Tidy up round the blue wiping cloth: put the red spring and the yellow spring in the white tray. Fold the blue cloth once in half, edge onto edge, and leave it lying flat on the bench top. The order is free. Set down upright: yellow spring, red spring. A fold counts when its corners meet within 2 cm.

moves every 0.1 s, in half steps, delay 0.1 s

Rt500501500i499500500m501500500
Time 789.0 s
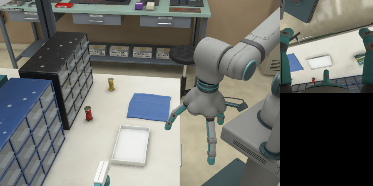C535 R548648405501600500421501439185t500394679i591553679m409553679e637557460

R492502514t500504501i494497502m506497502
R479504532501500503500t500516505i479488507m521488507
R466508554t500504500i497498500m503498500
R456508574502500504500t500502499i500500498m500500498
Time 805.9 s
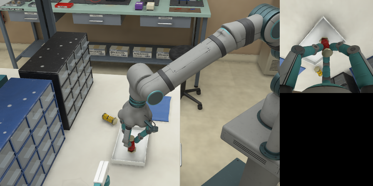C535 R491683432487599501402487486021t500480678i518510678m482510678e599575451

R500516500t500511495i486492492m513494493
R500506500t500504499i495497498m505498498
Rt500499500i501500500m499501500
Rt500497500i503502500m497502500
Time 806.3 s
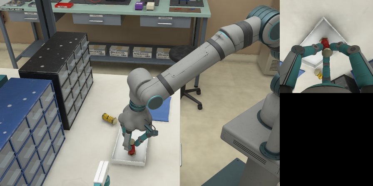C535 R491686432487599501402487486023t500479679i519510679m482510678e598576451

Rt500495499i504502499m496502499
Rt500485500i512507500m488507500
Rt500488500i510507500m488507500
Rm492505501
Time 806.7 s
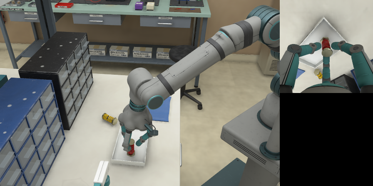C535 R491686432487599501402487486034t500473678i524513678m477513678e598576451

Rt500498500i502502500
hold
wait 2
R500480500
R498456503
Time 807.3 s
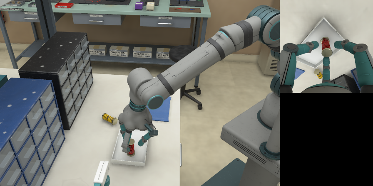C535 R491686432487599501402487486052t500465679i531518679m469518679e598576451

R491436516500498500500
R482438531499494497500m501499500
R465464551500492496500t500503499i496497498m505497498
R452498569501488494500t500499500i501500500m501500500
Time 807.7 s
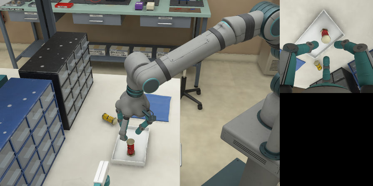C535 R488672437487599500402487483051t500465679i531518679m469518679e599573453

R445516577501486494500t500504499i495497498m506497498
R443514580500486496500t500501501i500500501m499500501
R447514582501486494500t500503499i496498499m504497498
R447512585501486494500t500500501i501501502m498501501
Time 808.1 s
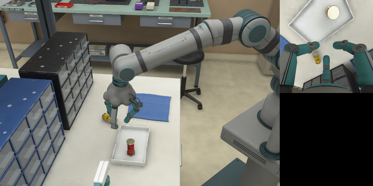C535 R476675455492600499404492473045t500467678i528516678m473516678e588581458

R446512587500486496500t500503499i496498499m505498499
R446510587502488497500t500498501i502501501m498502501
R453508579502488497500t500504499i495497498m505497499
R458506571502488497500t500499501i502501501m497501501
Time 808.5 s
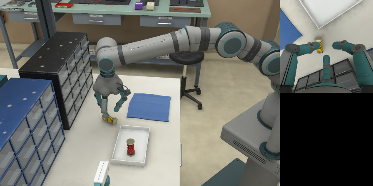C535 R465678474497600499407497463042t500468678i527515678m474515678e574594464

R462506564501490498500m498501501
R469510553501492498500
R477508535501496498500
R489504514
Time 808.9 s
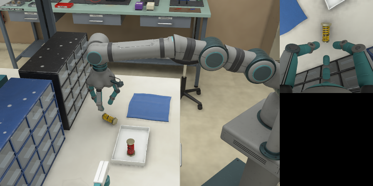C535 R457679487499600500410499456044t500468679i528516679m473516679e564610470

hold
hold
hold
hold
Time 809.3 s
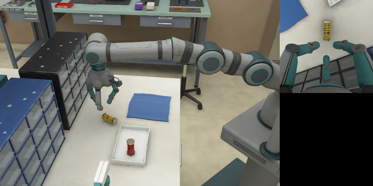C535 R456679488499600500410499456045t500468679i528516679m472516679e562615471

R503524499
R505550499499500497500
R503560499
R499556502
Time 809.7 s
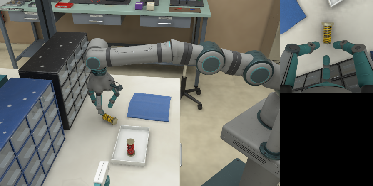C535 R457687488501600500410500456045t500468679i528516679m472516679e562615471

R499550502
R500540500
R502520501
hold
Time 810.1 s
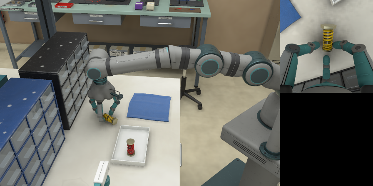C535 R457696488501600500410501456045t500468679i528516679m472516679e562618471

hold
R500500500t500506500i495497500m505497500
Rt500502499i498499499m502499499
Rt500505498i494497498m506497498
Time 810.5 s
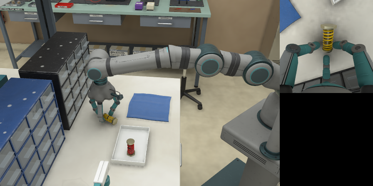C535 R457697488500600500410500456043t500469679i527516679m473516679e562617471

Rt500505500i496498500m504498500
Rt500503501i497498501m502499501
Rt500502501i501500501m502499501
Ri500499500m501499500
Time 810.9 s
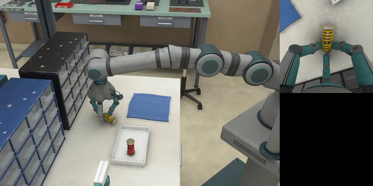C535 R457697488500600500410500456033t500474679i523514679m478513679e562617471

Rt500504498i496497498m503498498
Rt500505498i493496497m505497497
hold
Rt500504498i494496497
Rt500502499i497497498m500500501
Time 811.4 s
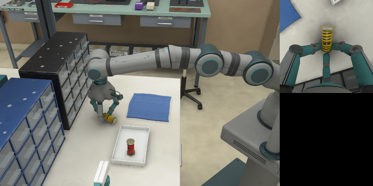C535 R457697488501600500410500456027t500476678i521514678m482510676e562617471

Rm498501501
R501496498i498497499
R508484495
R513468489
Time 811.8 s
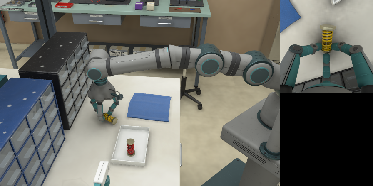C535 R457696488501600500410500456028t500476678i521514678m481511677e562617471

R517458487
R520458486
R523462481
R528468477t500501502i499500502m500500502
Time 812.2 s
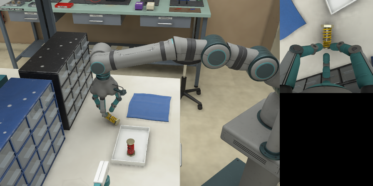C535 R461687485500600500410500456025t500478677i520511677m481511677e566608470

R493508508500500500500t500499500i499500500m500500501
Rt500501500i498499499m502499500
Rt500503499i496498498m504498498
hold
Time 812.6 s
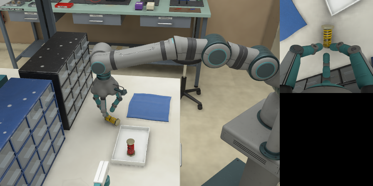C535 R462689485501600500410500456024t500478678i518511678m481511678e566607470

hold
R498514503501500498500m500499500
R493526508499500497500t500497500i503501501m497501501
R494534506499500497500t500490501i509505502m491505502
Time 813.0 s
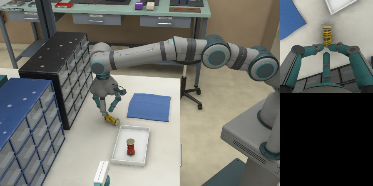C535 R461689486501600500410501456017t500481678i516509677m484509677e566608470

R495534504t500488501i512507502m489507502
R497532501
R500526500
R501514498
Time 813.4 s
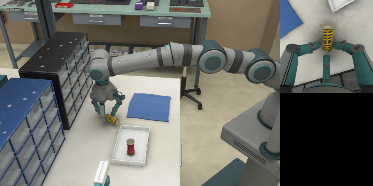C535 R460697486502600500410501456042t500469679i526515679m474515679e563613470

hold
R500500500
Rt500505500i495497500m504498500
Rt500510500i491495500
Rt500504500i495497500m504498500
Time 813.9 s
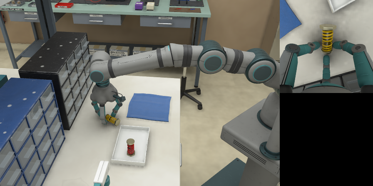C535 R460698486502600500410501456042t500469679i527516679m473516679e563613470

Rt500505500i496497500m504497500
Rt500499500i501500500m504497500
Rm504497500
Rt500502499i496497498m503499498
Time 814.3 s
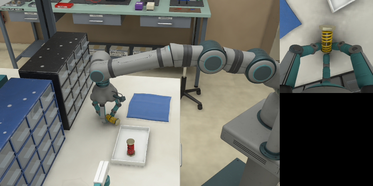C535 R460698486501600499410501456031t500475679i522513679m478513679e564613470

Rt500506497i492495496m505497496
Rt500509496i489493494m507496495
Ri491494495
Ri492493496
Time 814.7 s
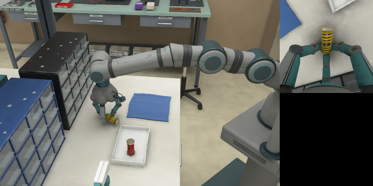C535 R460698486502600500410501456024t500477678i519512678m484509675e564613470

Ri493492496
hold
Ri494492496
hold
R500498500
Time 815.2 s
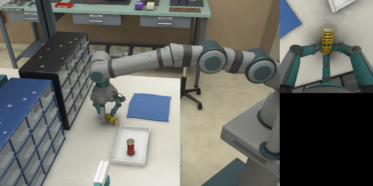C535 R460698486502600500410501456020t500477678i518513678m487507674e564613470

R503492499t500504498i496492497m498501501
R506486497t500504499i497493498
R508478495t500503499i498493498m497502502
R507472492
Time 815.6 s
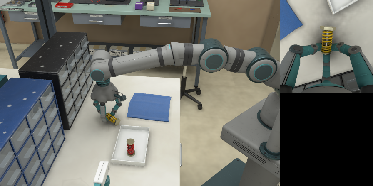C535 R461697486501600500410501456021t500477678i518513678m486508674e564612470

R511470490t500503499i498495499m497502502
R517472487t500502499i499496499m497502502
R523476485t500503499i498496499m498501501
R525480485t500504499i496496498m501500500
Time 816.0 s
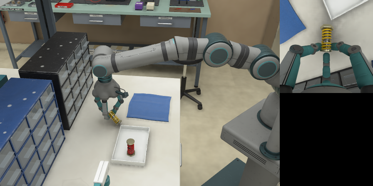C535 R463691484501600500410501456024t500477678i520511678m483510676e567606469

R526486483
R526488483i496496498
R526494483m501499500
R525496482
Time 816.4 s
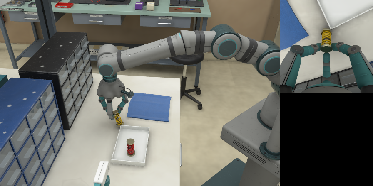C535 R469688480501600500410501456023t500478678i519511678m484510676e572597468

R521498484
R516500489t500503499i496499499m501499500
hold
R503500499t500501500i499501500m499500500
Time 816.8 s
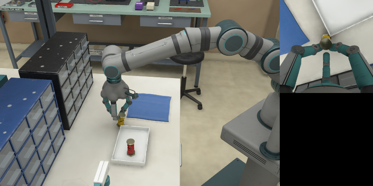C535 R474687477501600500410501456017t500481677i515508677m485509677e576593466

Rm499500500
Ri501500500
Rm499501501
Ri502500501
Rt500499500m499501501
Rt500497501i504502502m497502501
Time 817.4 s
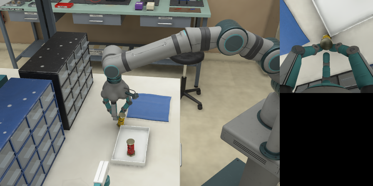C535 R474687477502600500410501456017t500481678i515509677m484509677e576593466

Rt500494501i506503501m495503501
Rt500494501i506504501m495503501
hold
hold
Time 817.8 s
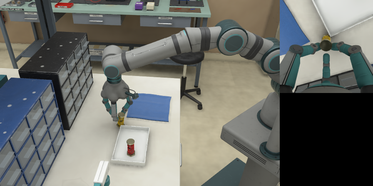C535 R474687477502600500410501456029t500475679i520512678m479512678e576593466

Rt500494500i506503500m495503500
Rt500493500
Rt500495500
Rt500499500
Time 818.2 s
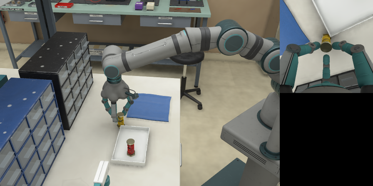C535 R474687477502600500410501456041t500469679i526515678m475515678e576593466

R501498498t500496500i505502500m495503500
R505498496
R510500494
R517500494
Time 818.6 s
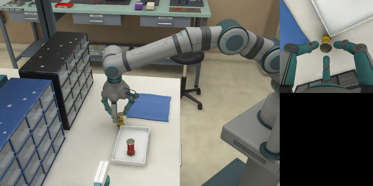C535 R474687476501600500410501456050t500465679i530517678m470517678e577592466

R518500492
R515498490
R511500493
hold
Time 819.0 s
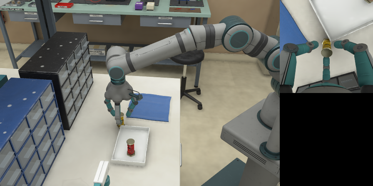C535 R478687474501600500410501456052t500464679i531517678m469518678e579589466

hold
hold
R498500499t500504500i496498500m503498500
R497500498t500504499i495498499m504498499
Rt500504500i497499500m503498500
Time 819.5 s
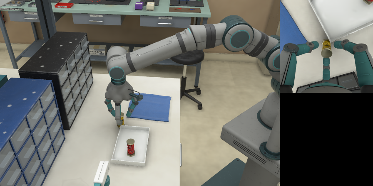C535 R478687474502600500410501456049t500466679i530517678m470517678e580589465

Rt500505500i497498500m503498500
Ri497498501m503498501
Rt500504500
Rt500505500i496498500m504498500
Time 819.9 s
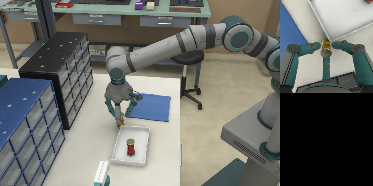C535 R478687474502600500410501456039t500471679i526515679m474515679e579589465

Ri495498500m504498500
Rt500504500i495498500m505498500
Rt500505500i496498500m504498500
Ri496497500m504497500
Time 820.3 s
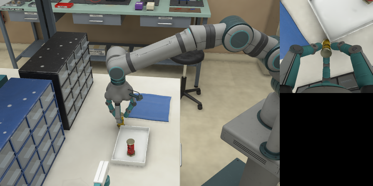C535 R478687474502600500410501456029t500476679i521512679m478513679e579589465

Rt500505500i496497500m500499500
Rt500499500i496497500
Ri498499500
Rt500508496i491495495m511493495
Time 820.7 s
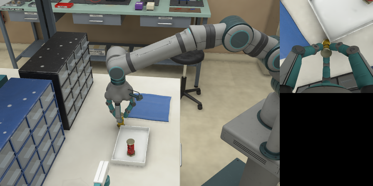C535 R478687474502600500410501456025t500478679i517510680m479512680e579589465

Rt500514493i485491490m518490490
Rt500515494i484491490m518490490
hold
R500496500t500513494i486491491
R498478503t500512494i486491491m516490491
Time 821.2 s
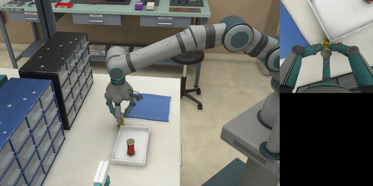C535 R478687474502600500410501456021t500480679i516510678m480512679e579589465

R498458503500498500500t500511494m515490491
R509444493500488500500t500512494m516490491
R521444480500478500500
R525460469500470500500t500513493i485491490m518489490
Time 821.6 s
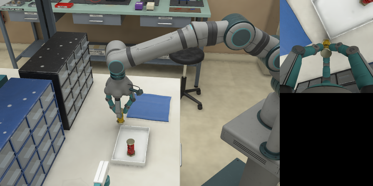C535 R478680474502600500412501453021t500480679i516510678m480512679e581586465

R526482464501464498500t500515492i483490489m519488489
R524496463501464498500i482489488m520488488
R524498463498464499500
R529504459498464499500
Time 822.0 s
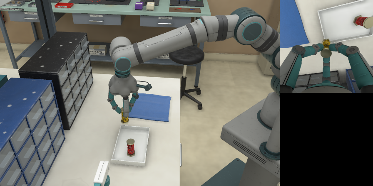C535 R484674466501600501427501432021t500480679i516510678m481512679e587581463

R535508453500466500500
R536512454500476500500
R531514460500486500500
R519510476
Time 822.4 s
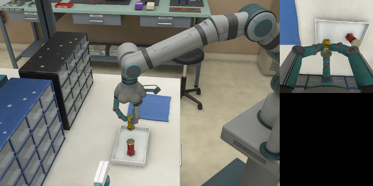C535 R492676457501600500446501416021t500480679i516510678m481512679e593577460

R505504491
Ri483490489
R499498502498500499500
hold
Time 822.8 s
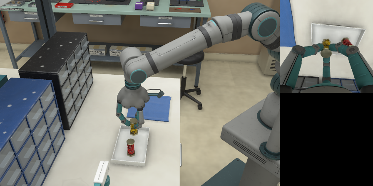C535 R494678454502600501448501415021t500480679i516510678m481512679e594576459

R500498500
R500502500
R501512498
R501526498
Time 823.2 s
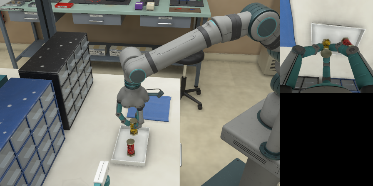C535 R494678454502600500448501415021t500480679i516510678m481512679e594576459

R501532498
R500530500
R500524500
R500516500t500511494i487492492m515490491
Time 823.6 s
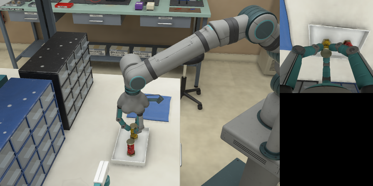C535 R494684454502600500448501415021t500480679i516510678m481512679e592578458

R499506502t500504498i495497497m505497497
Rt500499500i501501500m499501500
R500500500t500497500i503502500m497502500
Rt500495500i504502500m496502500
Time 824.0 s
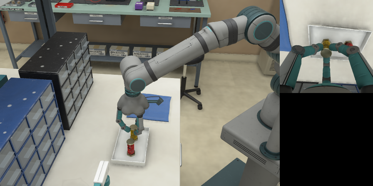C535 R494687454502600500448501415024t500479679i517510679m479513679e592579458

Rt500485500i515508500m487507500
Rt500486500i513507500m490505500
R500500500t500491500i510505500m493503500
hold
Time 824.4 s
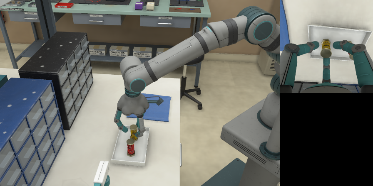C535 R494687454502600500448501415050t500465679i529517678m469518679e592579458

hold
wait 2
R500478500
R499454502t500501500i499500500m502499500
R498436511500498500500m501500500
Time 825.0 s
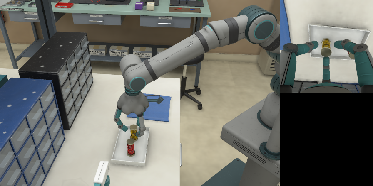C535 R494683454502600500448501415052t500464679i531518679m469518679e592578458

R502436524500494500500i500501500
R504460556500484500500t500504499i495497499m505497498
R508496586501476498500t500504500i497498500m503498500
R509516596501474498500t500504499i495497498m506497498
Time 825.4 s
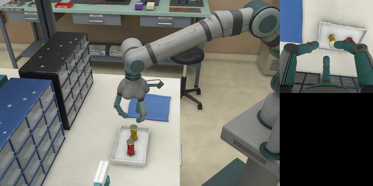C535 R494673463501600500456501410047t500467678i529517678m472516678e596574461

R505516594500474500500t500503501i498499501m502499501
R503518593500476500500t500503499i496497499m504498499
R502520587502476501500t500502500i499499501m501500501
R502514568502480501500t500503499i497498499m503498499
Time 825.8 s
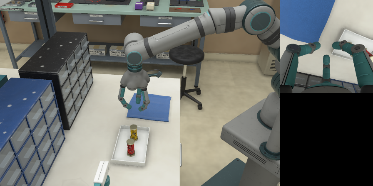C535 R495677484502600500474500403038t500471678i525514678m475514678e595575469

R502510548503486499500t500507497i492496496m509495496
R499504525t500501500i497499499m503498499
Rt500505498i492496497m508495497
R500498500500500500500t500496502i505503503m494503503
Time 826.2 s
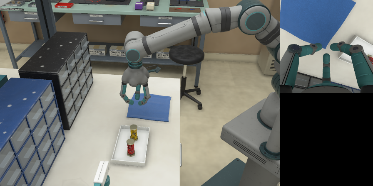C535 R495679493502600501483501401028t500475677i520512676m481511676e593576472

hold
hold
R501524503t500498501
R501548505
